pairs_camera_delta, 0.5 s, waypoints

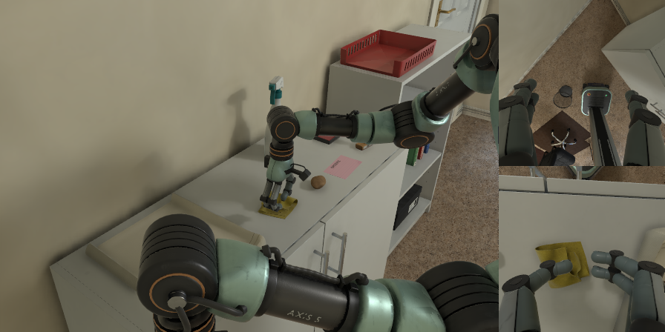R 79 100 1240, 0 86 51, -56 43 -71, 24, tips 0 -21 129, 12 20 131, -12 20 131. L -63 289 545, 1 85 52, -10 -52 85, 126, tips 0 75 145, 12 -74 147, -12 -74 147. Camera 778, 0 -85 -52

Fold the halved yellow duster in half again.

R: position x=+3 y=-21 z=+6 rotation rx=+0.1 ry=+28.9 rz=+17.5 grip=+1 thumb thumb_x=+0 thumb_y=+0 thumb_z=+0 index index_x=+0 index_y=+0 index_z=+0 middle middle_x=+0 middle_y=+0 middle_z=+0 | L: position x=+0 y=+0 z=+0 rotation rx=+0.1 ry=+0.0 rz=+0.1
